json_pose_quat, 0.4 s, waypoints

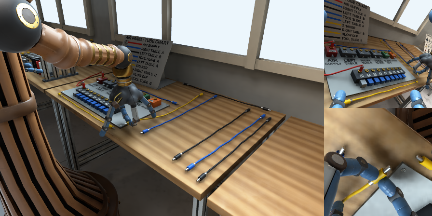R 264 -314 26, 6 -1 -100, 19 98 0, 6, tips 0 -12 163, 123 0 175, 0 14 163, -116 0 177. L 122 296 245, 84 -55 2, -19 -26 95, 195, tips 0 110 179, 110 0 179, 0 -109 179, -109 0 179. Camera -220 -1006 505, 63 64 -44, 72 -70 0
{"right": {"position": [0.264, -0.314, 0.026], "rotation": [0.030, 0.095, 0.995, -0.002], "gripper": 0.006, "thumb": [0.000, -0.012, 0.163], "index": [0.123, 0.000, 0.175], "middle": [0.000, 0.014, 0.163], "ring": [-0.116, 0.000, 0.177]}, "left": {"position": [0.122, 0.296, 0.245], "rotation": [0.562, 0.664, 0.228, 0.438], "gripper": 0.195, "thumb": [0.000, 0.110, 0.179], "index": [0.110, 0.000, 0.179], "middle": [0.000, -0.109, 0.179], "ring": [-0.109, 0.000, 0.179]}}

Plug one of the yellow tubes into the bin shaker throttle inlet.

{"right": {"position": [0.263, -0.315, 0.009], "rotation": [0.033, 0.095, 0.995, -0.002], "gripper": 0.000, "thumb": [0.000, -0.009, 0.161], "index": [0.129, 0.000, 0.171], "middle": [0.000, 0.008, 0.159], "ring": [-0.117, 0.000, 0.176]}, "left": {"position": [0.121, 0.296, 0.245], "rotation": [0.563, 0.663, 0.228, 0.437], "middle": [0.000, -0.110, 0.179], "ring": [-0.110, 0.000, 0.179]}}
